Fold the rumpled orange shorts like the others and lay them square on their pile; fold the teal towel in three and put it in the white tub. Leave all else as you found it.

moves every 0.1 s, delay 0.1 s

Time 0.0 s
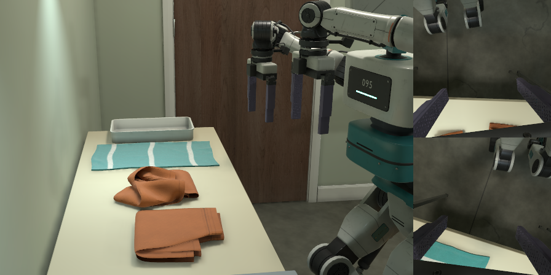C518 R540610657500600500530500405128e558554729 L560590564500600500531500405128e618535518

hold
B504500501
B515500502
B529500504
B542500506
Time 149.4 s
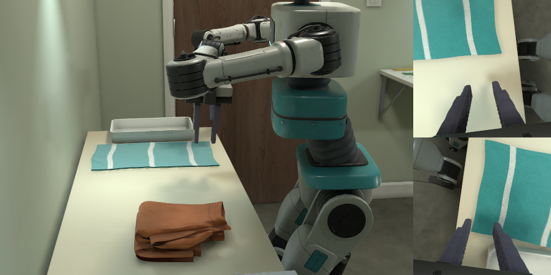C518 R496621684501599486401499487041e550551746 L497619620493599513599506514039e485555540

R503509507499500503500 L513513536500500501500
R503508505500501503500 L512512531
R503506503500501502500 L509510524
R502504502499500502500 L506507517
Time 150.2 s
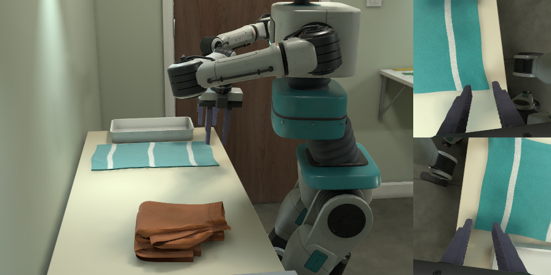C518 R498626688495599485401493488038e557549747 L504626638492599513599507514039e486559558

hold
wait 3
R499500500
hold
hold
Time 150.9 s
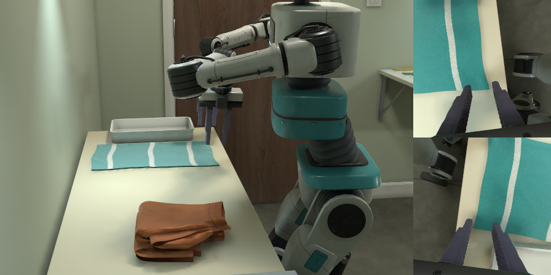C518 R497626688495599485401493488038e557550747 L504626638492599513599506514039e486559558

hold
R501504500 L500504500
R501509501501500499500 L500509500500500499500
R500513502501500498500 L500513500499500498500
R500517502501500498500 L499517499499500498500
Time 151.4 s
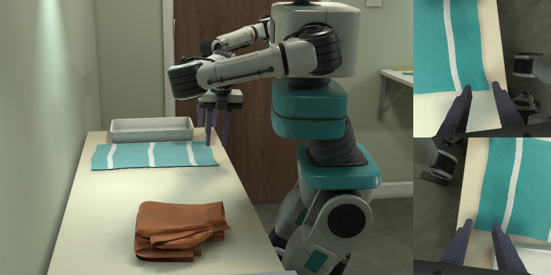C518 R498629688496599486401494488038e555551747 L504629638493599513599506514039e486561558

R500521502501500499500 L500520499
R501522501501500499500 L500522499500500499500
R500520501 L499521500
R500518500 L500519500
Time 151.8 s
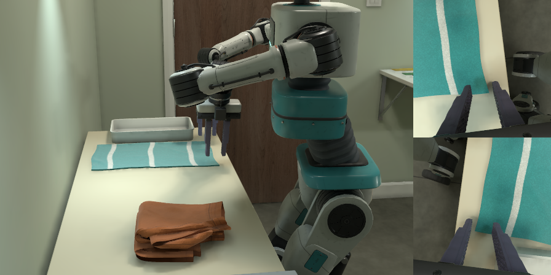C518 R498638689498599487401497488038e553554746 L504638637495599512599504513039e487566557

R500514500 L500514500
R500510500 L500510500
R500505500 L500505500
hold
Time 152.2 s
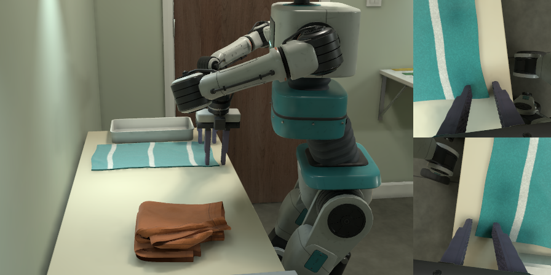C518 R498643689498599487401496488038e553555746 L504643637494599512599504513039e488568557

hold
R500503500500500499493 L500503500500500499492
hold
hold
hold
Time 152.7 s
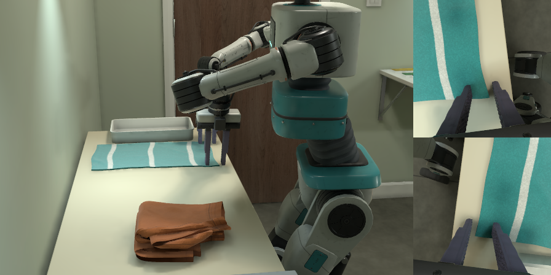C518 R497643689497599488401496488031e552555746 L504643637495599512599504513039e488568557

hold
L500503500500500499497
hold
hold
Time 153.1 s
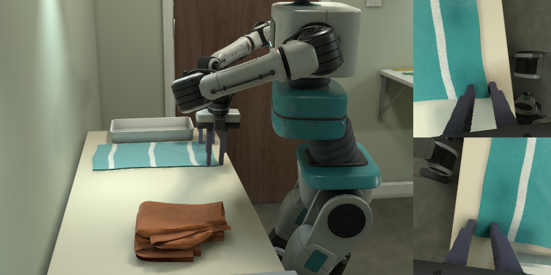C518 R497643689497599488401496488031e552555746 L503643638494599512599504513028e488568557

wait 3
L501503500500500499503
hold
hold
L500503500500500500497
hold
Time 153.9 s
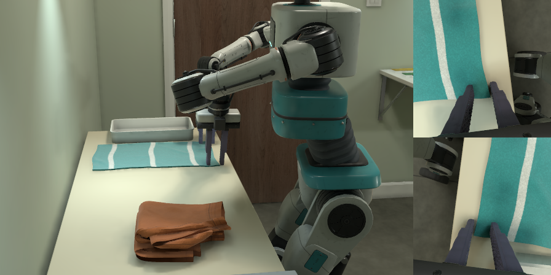C518 R497643689497599488401496488031e553555746 L503643638495599512599504513031e488568557

hold
L500503500500500499496
hold
L501503500500500499503
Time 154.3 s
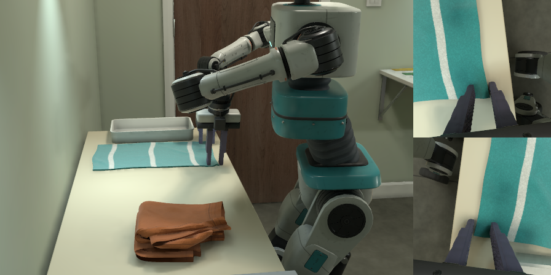C518 R497643689497599488401496488031e553555746 L503643638494599512599504513027e488568557

hold
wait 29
R501503500500500499490 L500503500500500499492
R500503500500500499490
R500503500500500499490
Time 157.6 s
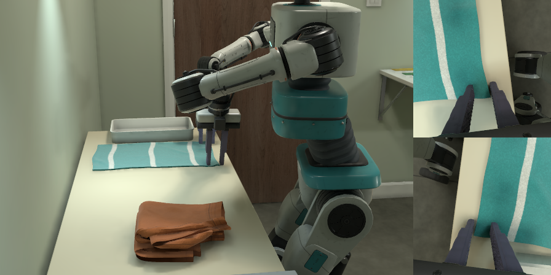C518 R497643689497599488401496488031e552556746 L503643638495599512599504513030e488568558

hold
L500503499
hold
R502503501500500499494 L500503500500500499492
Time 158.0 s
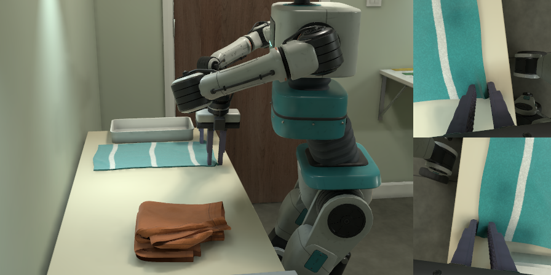C518 R497643689497599488401496488021e552556746 L503643638495599512599504513023e488568557

hold
hold
R501503500 L500503499
R501503500500500499493 L500503499500500500494
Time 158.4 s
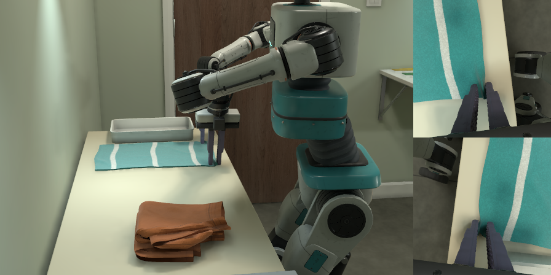C518 R497643689497599488401496488015e552556746 L503643638495599512599504513015e488568557

hold
hold
L500503499499500499500
hold
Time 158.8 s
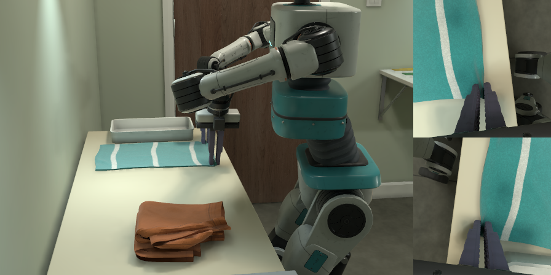C518 R497643689497599488401496488008e552556746 L503643638495599512599504513009e488568557

R501503501
hold
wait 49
R501499501 L500498499
R501493501 L500493499
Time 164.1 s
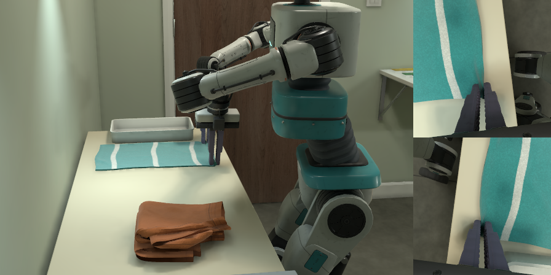C518 R497643689498599488401496488008e552556746 L503643638495599512599504513009e488567557

R501486500500500500495 L500486500500500500495
R500480500 L501480500
R501478500 L501478500
R500478500e500489501 L501479500
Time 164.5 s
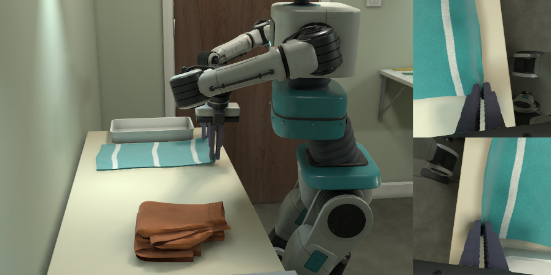C518 R497636689498599488401496488006e554553746 L503636637495599512599504513005e487564557

R500479500e500490501 L501479500
R500479500 L501479500
R501479500 L500478500
R501479500 L501479500
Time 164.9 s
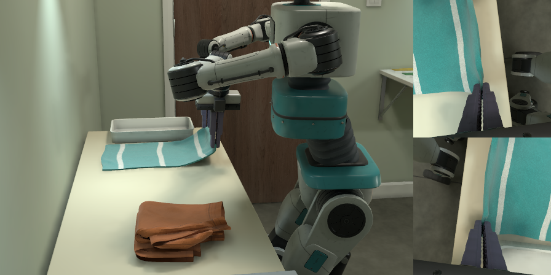C518 R497626689498599488401496488004e554549747 L504626637495599512599503513004e485559557

R500479500499500499500 L501479500
R501479500 L501479500
R501479500 L501479499500500500500
R501479499 L501479499501500500500
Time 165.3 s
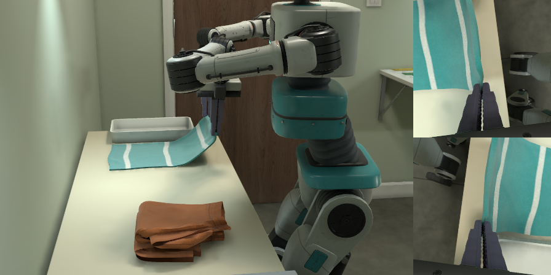C518 R498616689498599487401497488004e555547747 L504616637495599512599503513004e485554558

R501478499 L500478500
R501479500499500500500 L500479499
R501484500 L500484500
R500489500 L500489500500500500500
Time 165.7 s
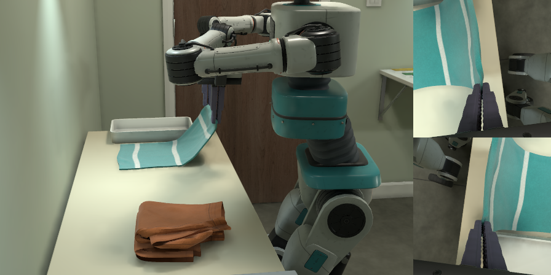C518 R498607688498599486401496488004e556546747 L504607637495599513599503513004e484550558

R500494500 L500494500
hold
L500500500
hold
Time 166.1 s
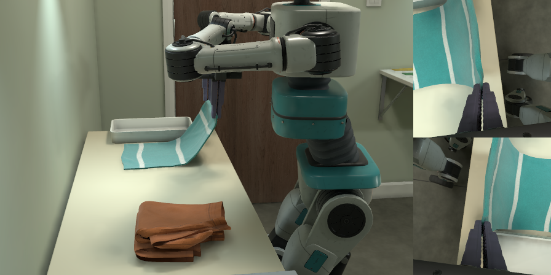C518 R498605688498599486401496488004e555545747 L504605637495599513599503513004e484549558

R500501500 L500501500
R499504500 L500504500
R499508500 L500508500
R499513500 L499512500
R498516500 L497515500
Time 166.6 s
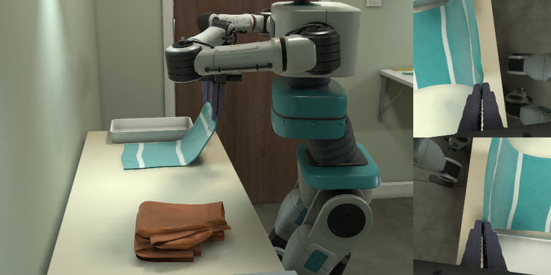C518 R498608688498599486401497488004e555546747 L504608637495599513599503513004e484550558

R493516500500499499500 L493516499501500499500
R488513499501499498500 L489514499501500498500
R484508499501500496500 L485509498501501496500
R483505498501499494500 L482505498501501494500
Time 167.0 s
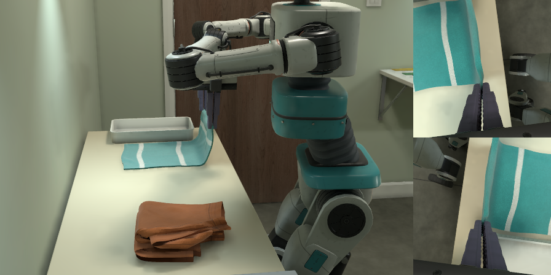C518 R493614688502599486401500487004e549549746 L499614637499599514599500512004e484554554

R481503498501499493500 L481503498501501493500
R481503498501499493500 L481503498501501493500
R481505498501499494500 L481505498501501494500
R481506498502499494500 L481506498501501494500
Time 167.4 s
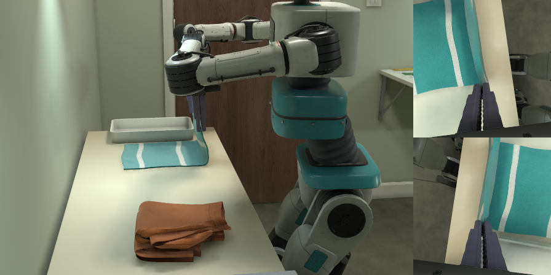C518 R484616687513598487402511486004e536553741 L491616636509598515599489511004e485556551

R481507498502499494500 L482506498501501494500
R482508498501499494500 L482507498501500493500
R483508498501499494500 L483509498501500493500
R483509498501499494500 L483510498501501494500
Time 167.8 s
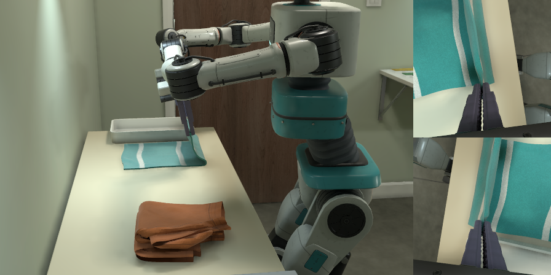C518 R476619686523597489403521485004e525555733 L483619635520597516597478510004e485559551

R484511498502499494500e477502481 L484511498501501494500
R485513498502499494500e478503480 L485513498501501494500
R485514499501499494500e479504479 L485514498501501494500
R487515499501499494500 L486514499501501494500
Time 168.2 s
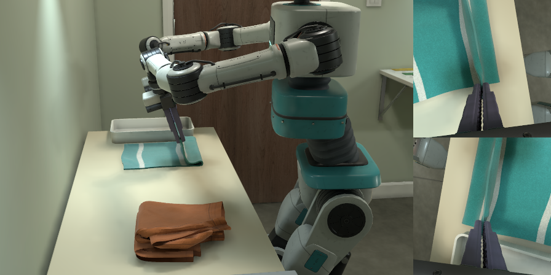C518 R470625685533594491406531484004e515557724 L476625634530594517595469508004e486562554

R487516499501499495500 L488516499501501494500
R489517499501499495500 L490517499501501495500
R491518499501499495500 L490518499500501495500
R492519500501499495500 L492519499500500495500
